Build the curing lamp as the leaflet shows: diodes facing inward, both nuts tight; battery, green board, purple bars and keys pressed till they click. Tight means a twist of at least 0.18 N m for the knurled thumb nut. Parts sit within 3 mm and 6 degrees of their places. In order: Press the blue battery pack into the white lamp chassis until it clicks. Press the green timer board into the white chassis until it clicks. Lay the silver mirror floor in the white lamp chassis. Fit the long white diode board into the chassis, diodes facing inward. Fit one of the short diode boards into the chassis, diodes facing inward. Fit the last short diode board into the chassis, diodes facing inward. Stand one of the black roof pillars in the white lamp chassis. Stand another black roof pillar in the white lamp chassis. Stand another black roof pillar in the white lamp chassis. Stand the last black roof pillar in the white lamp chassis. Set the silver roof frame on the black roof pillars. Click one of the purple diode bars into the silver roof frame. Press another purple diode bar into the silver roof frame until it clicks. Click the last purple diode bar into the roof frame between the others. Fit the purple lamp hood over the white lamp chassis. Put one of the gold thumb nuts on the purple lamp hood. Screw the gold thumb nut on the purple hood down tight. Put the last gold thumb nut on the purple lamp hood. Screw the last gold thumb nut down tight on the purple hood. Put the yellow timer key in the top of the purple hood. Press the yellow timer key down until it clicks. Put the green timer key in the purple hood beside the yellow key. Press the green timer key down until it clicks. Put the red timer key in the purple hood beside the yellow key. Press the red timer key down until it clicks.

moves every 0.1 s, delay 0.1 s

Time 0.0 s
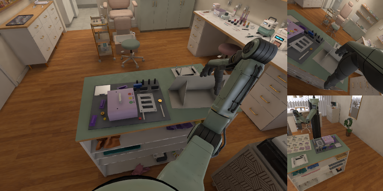C546 R581614383500600500483500599115t519487648i527625649m505626650r484626645e554620310

hold
B500500504
B500500512
B500500517
B500500514
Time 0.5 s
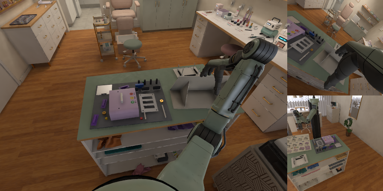C546 R581614383500600500483500599115t519487648i527625649m505626650r484626645e554620310

B500500507
B501500505
B502500508
B504500514
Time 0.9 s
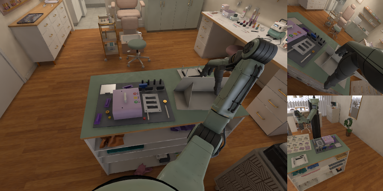C546 R581614383500600500483500599115t519487648i527625649m505626650r484626645e554620310

B505500519
B506500524
R499500501 B507500528
R499500500 B508500532
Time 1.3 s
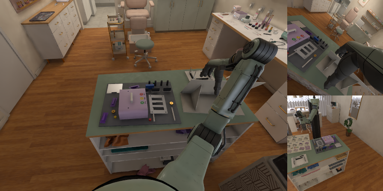C546 R581614383500600500483500599115t519487648i527625649m505626650r484626645e554620310

B509500537
B511500541
B512500545
R499500501 B512501549
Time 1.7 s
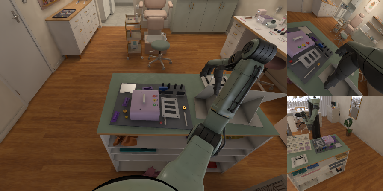C546 R581614383500600500483500599115t519487648i527625649m505626650r484626645e554620310

B513501553
B514501554
B515501557
B516501560
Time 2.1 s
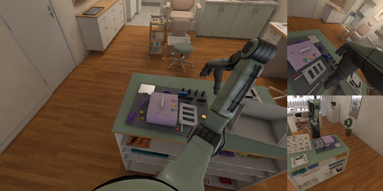C546 R581614383500600500483500599115t519487648i527625649m505626650r484626645e554620310

B516501563
B516501564
B517501566
B517501567
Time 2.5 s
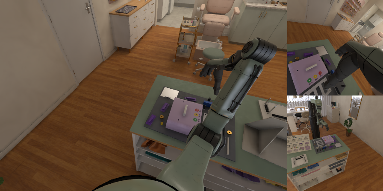C546 R581614383500600500483500599115t519487648i527625649m505626650r484626645e554620310

R499500500 B518501569
B518501570
B518501570
R499499500 B517501570
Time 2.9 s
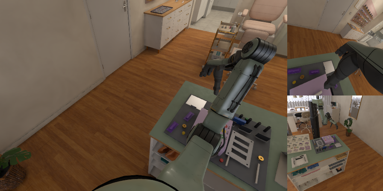C546 R581614383500600500483500599115t519487648i527625649m505626650r484626645e554620310

B518501570
B518501569
B517501568
B517501567
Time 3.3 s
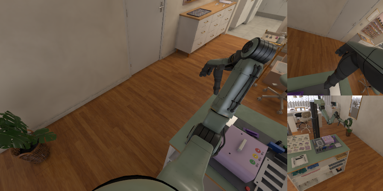C546 R581614383500600500483500599115t519487648i527625649m505626650r484626645e554620310

B517501565
B516501563
B515501561
R500500499 B515501557
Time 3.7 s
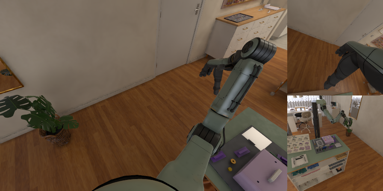C546 R581614383500600500483500599115t519487648i527625649m505626650r484626645e554620310

B514501554
B513501552
B513501549
B512501545
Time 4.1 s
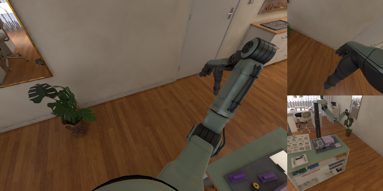C546 R581614383500600500483500599115t519487648i527625649m505626650r484626645e554620310

B511501541
B509501537
R501499499 B508501533
B507501528
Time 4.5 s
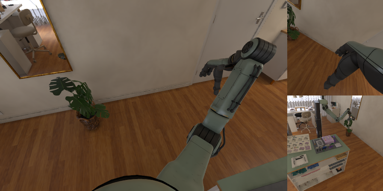C546 R581614383500600500483500599115t519487648i527625649m505626650r484626645e554620310

B506501524
B505501520
R501500499 B504501515
B503501510
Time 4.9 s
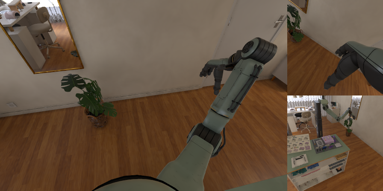C546 R581614383500600500483500599115t519487648i527625649m505626650r484626645e554620310

R501500499 B501501505
B501501501
B503501498
B507501495
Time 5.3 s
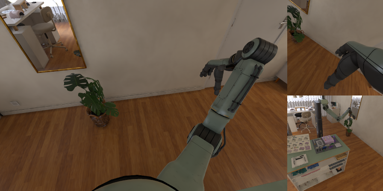C546 R581614383500600500483500599115t519487648i527625649m505626650r484626645e554620310

B510501491
B514500486
B517500483
B521500481
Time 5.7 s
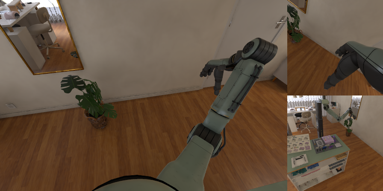C546 R581614383500600500483500599115t519487648i527625649m505626650r484626645e554620310

B524500478
R500500501 B528500474
B531499471
B534499468
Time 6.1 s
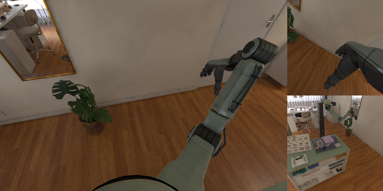C546 R582614383500600500483500599115t519487648i527625649m505626650r484626645e555620310

B537499466
R500500500 B540498464
B543498462
B545498462
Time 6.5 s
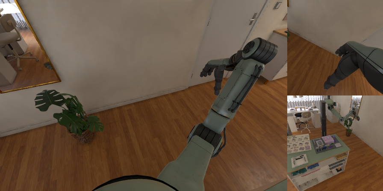C546 R582614383500600500483500599115t519487648i527625649m505626650r484626645e555620310

B548498460
B551497458
B553497457
R501501500 B554497457
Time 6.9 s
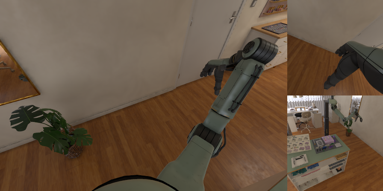C546 R582614383500600500483500599115t519487648i527625649m505626650r484626645e555620310

B557497456
B559497455
B561496455
B562496453
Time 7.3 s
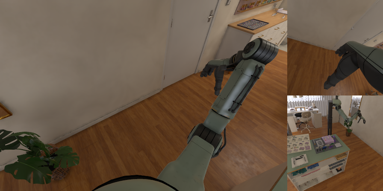C546 R582614383500600500483500599115t519487648i527625649m505626650r484626645e555620310

B563496454
B564496454
B565496453
B566496452
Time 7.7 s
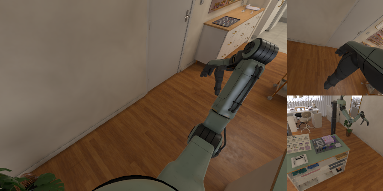C546 R582614383500600500483500599115t519487648i527625649m505626650r484626645e555620310

B567496452
B567496451
B567496451
B567496450
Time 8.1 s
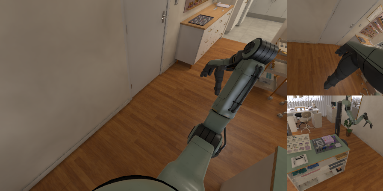C546 R582614383500600500483500599115t519487648i527625649m505626650r484626645e555620310

B567497451
B567497451
B566496450
B565496450
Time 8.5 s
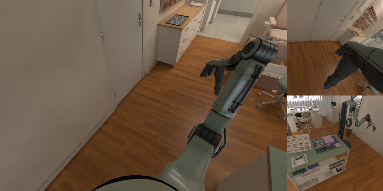C546 R582614383500600500483500599115t519487648i527625649m505626650r484626645e555620310

B564497453
B563497454
B562497454
B561497456
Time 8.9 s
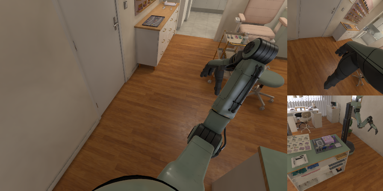C546 R582614383500600500483500599115t519487648i527625649m505626650r484626645e555620310

B559497457
B557497459
B555498461
B553498463
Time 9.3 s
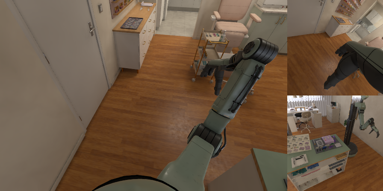C546 R582614383500600500483500599115t519487648i527625649m505626650r484626645e555620310

B551498463
B549498465
B546499467
B543499470
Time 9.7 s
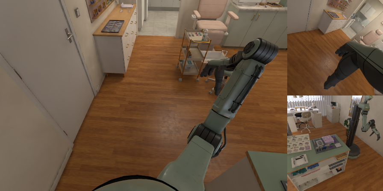C546 R582614383500600500483500599115t519487648i527625649m505626650r484626645e555620309

R499499499 B541499470
B538499472
R500500500 B535499475
R500500500 B532499478
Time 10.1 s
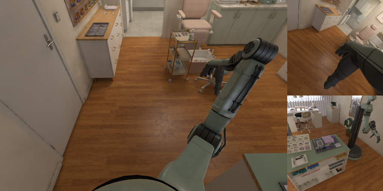C546 R582614383500600500483500599115t519487648i527625649m505626650r484626645e555620310

B529500480
B525500483
R499499500 B522500484
B519500485
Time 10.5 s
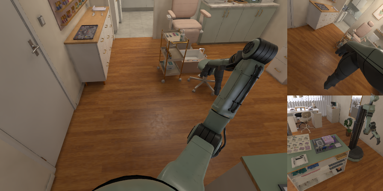C546 R581614383500600500483500599115t519487648i527625649m505626650r484626645e555620310

B515500488
B512500490
B508500492
B505500494
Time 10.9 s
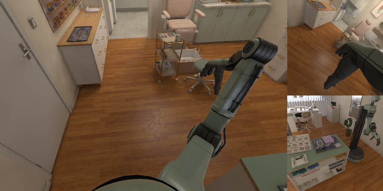C546 R581614383500600500483500599115t519487648i527625649m505626650r484626645e554620310

hold
B502500496
B505500494
B509500492
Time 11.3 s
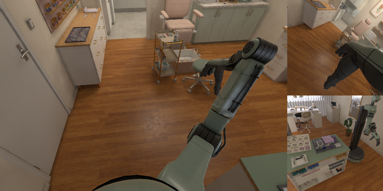C546 R581614383500600500483500599115t519487648i527625649m505626650r484626645e554620311

B513500490
B517500488
B520500486
B523500483
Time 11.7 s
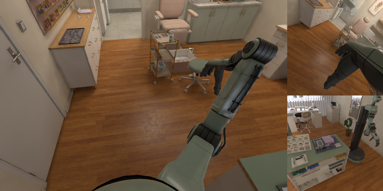C546 R581614383500600500483500599115t519487648i527625649m505626650r484626645e554620310

B526500480
R500500500 B529499478
B533499475
B536499474
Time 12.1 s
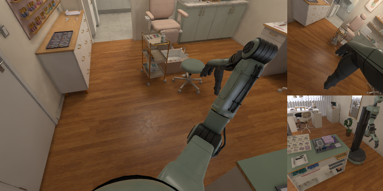C546 R581614383500600500483500599115t519487648i527625649m505626650r484626645e554620310

R500501501 B539499472
B541499468
B544499465
R501500500 B547498463
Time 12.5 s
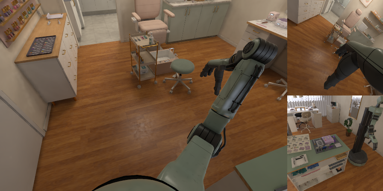C546 R582614383500600500483500599115t519487648i527625649m505626650r484626645e554620308

B550498461
B552498461
B554498459
B556498456
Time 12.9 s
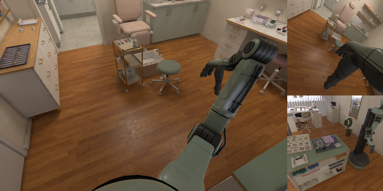C546 R582614383500600500483500599115t519487648i527625649m505626650r484626645e555620310

B558498455
B560497453
B561497452
B562497453
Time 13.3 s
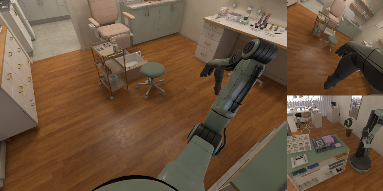C546 R582614383500600500483500599115t519487648i527625649m505626650r484626645e555620310

B564497452
B565497450
B565497449
B566496448
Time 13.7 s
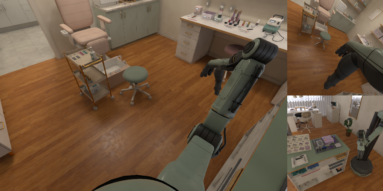C546 R582614383500600500483500599115t519487648i527625649m505626650r484626645e555620310

R501500499 B567496448
B567497450
B567497450
B567496448
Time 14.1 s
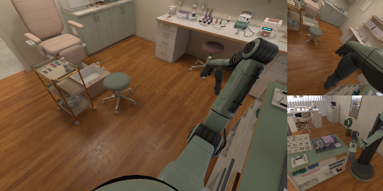C546 R582614383500600500483500599115t519487648i527625649m505626650r484626645e555620310

B567496447
B566496450
B566497451
B565497452
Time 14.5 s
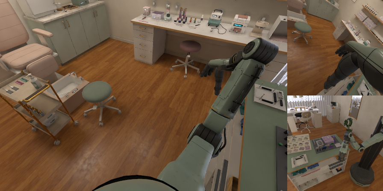C546 R582614383500600500483500599115t519487648i527625649m505626650r484626645e554620307

B564497451
B563497452
B561497453
B559497455
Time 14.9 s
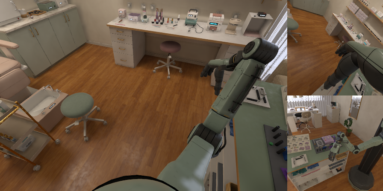C546 R582614383500600500483500599115t519487648i527625649m505626650r484626645e555620309

B558497457
B556497458
B554497460
B552498463
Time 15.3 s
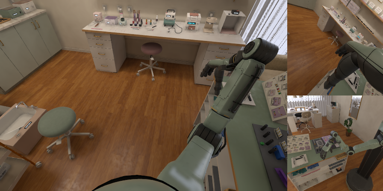C546 R582614383500600500483500599115t519487648i527625649m505626650r484626645e555620310

B550498465
B547498465
B544498468
B542499471
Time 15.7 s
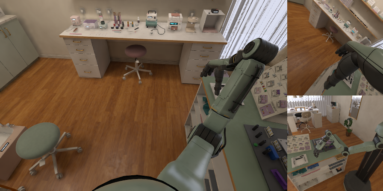C546 R582614383500600500483500599115t519487648i527625649m505626650r484626645e555620310

B539499473
R499500500 B536499474
B533499477
B530499480
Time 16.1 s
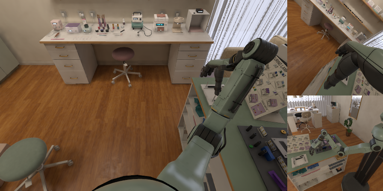C546 R582614383500600500483500599115t519487648i527625649m505626650r484626645e555620310

B527499482
R499499500 B523500485
B520500488
B517500489
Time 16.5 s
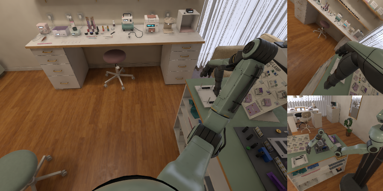C546 R581614383500600500483500599115t519487648i527625649m505626650r484626645e554620309

B513500490
B509500492
B506500494
B503500496
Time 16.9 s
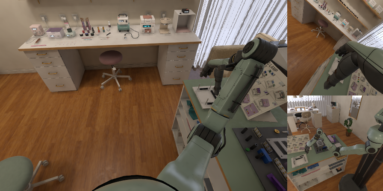C546 R581614383500600500483500599115t519487648i527625649m505626650r484626645e554620310

B506500497
B515500498
B527500501
B538500503
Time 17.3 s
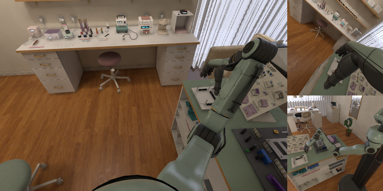C546 R581614384500600501483499599115t519487648i527625649m505626650r484626645e554620311

B547500504
B552500504
B554501504
B553501503
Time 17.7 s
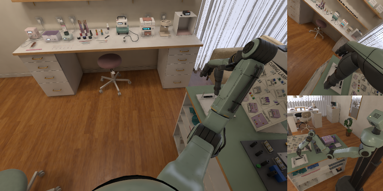C546 R581614383500600500483500599115t519487648i527625649m505626650r484626645e554620310

B549501501
B541500500
B532500500
B521500501
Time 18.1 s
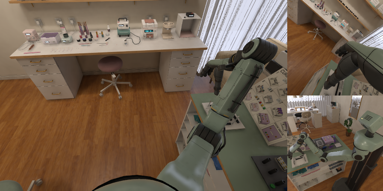C546 R581614383500600500483500599115t519487648i527625649m505626650r484626645e555620309

hold
B501500496
B500500490
B501500483
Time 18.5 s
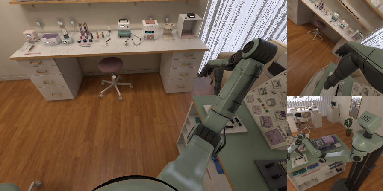C546 R581614383500600500483500599115t519487648i527625649m505626650r484626645e555620311

B502500478
R501501501 B503500472
B503500468
B503500463
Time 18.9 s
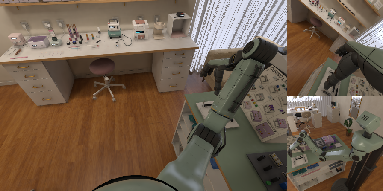C546 R582614383500600500483500599115t519487648i527625649m505626650r484626645e555620310

B504500458
B504500453
B504500450
B505500446
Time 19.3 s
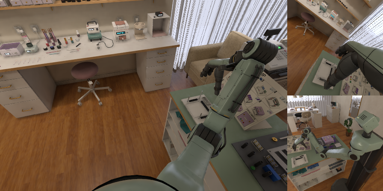C546 R582614383500600500483500599115t519487648i527625649m505626650r484626645e555620310

B506500442
R501500499 B506500439
B506500436
B506500435
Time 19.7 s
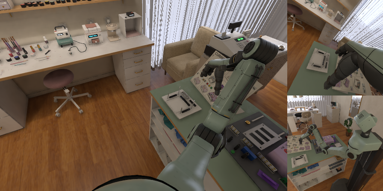C546 R582614383500600500483500599115t519487648i527625649m505626650r484626645e555620310

B506500433
B506500432
B506500431
B507500431
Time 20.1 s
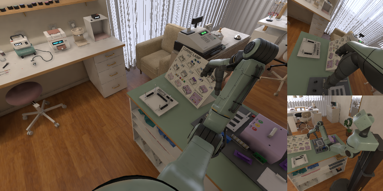C546 R582614383500600500483500599115t519487648i527625649m505626650r484626645e555620310

B507500432
B506500433
B506500434
B506500436
